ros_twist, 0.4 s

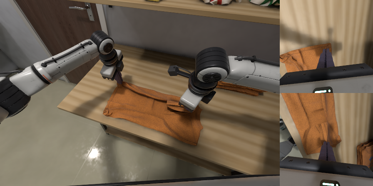R 396 -218 876, 18 -18 -97, 69 -68 26, 2. L 598 79 835, 24 -9 -97, 91 -32 26, 3. Base. Head -3 52. Camera 145 -4 1295, 62 -3 -78, -5 -100 0

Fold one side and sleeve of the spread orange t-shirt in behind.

right_twist: {linear: {x: -0.029, y: 0.025, z: -0.064}, angular: {x: -0.10, y: -0.12, z: -0.02}}
right_gripper: {position: 0.000}
left_twist: {linear: {x: -0.023, y: 0.009, z: -0.027}, angular: {x: -0.05, y: -0.16, z: -0.01}}
left_gripper: {position: 0.001}
cmd_vel: {linear: {x: 0.000, y: 0.000}, angular: {z: 0.000}}
head: {pan: 0.00, tilt: 0.00}
